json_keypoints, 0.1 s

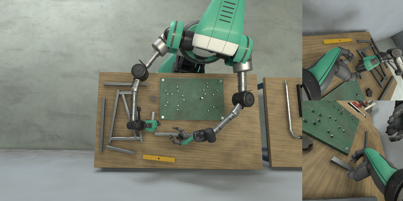R 622 -214 38, -8 4 -100, -13 99 5, 36, tips 15 22 125, 24 72 125, 6 73 125, -10 40 66, -21 39 59. L 655 -79 180, -33 -83 -46, -91 14 40, 44, tips 15 -17 124, 24 -77 126, 6 -76 125, -10 -40 66, -22 -39 60. Base. Camera 616 -229 1200, -12 -2 -99, -22 97 0
{"right": {"points": [631.6, -219.0, 157.4, 625.4, -241.8, 36.5, 618.4, -186.7, 39.3], "thumb": [14.8, 21.7, 124.5], "index": [23.7, 72.2, 125.3], "middle": [6.5, 72.5, 125.5], "ring": [-9.6, 39.8, 65.8], "little": [-21.3, 38.9, 59.3]}, "left": {"points": [694.3, 20.0, 235.5, 625.8, -74.7, 193.2, 684.3, -83.6, 167.6], "thumb": [15.2, -16.9, 124.3], "index": [23.8, -76.5, 125.9], "middle": [6.3, -76.2, 125.2], "ring": [-9.8, -40.1, 66.2], "little": [-21.6, -39.1, 59.6]}, "base": [0.0, 0.0, 0.000]}

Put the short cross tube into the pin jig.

{"right": {"points": [631.3, -219.4, 140.4, 625.1, -242.3, 19.5, 618.1, -187.1, 22.3], "thumb": [14.9, 21.5, 124.5], "ring": [-9.7, 39.8, 65.9], "little": [-21.1, 38.9, 59.3]}, "left": {"points": [694.6, 20.0, 235.4, 626.2, -74.6, 193.1, 684.4, -83.5, 167.6], "thumb": [15.3, -16.8, 124.2], "index": [23.8, -76.6, 125.9], "middle": [6.5, -75.8, 125.2], "ring": [-9.9, -40.1, 65.7], "little": [-21.4, -39.5, 59.1]}, "base": [0.1, 0.1, 0.000]}
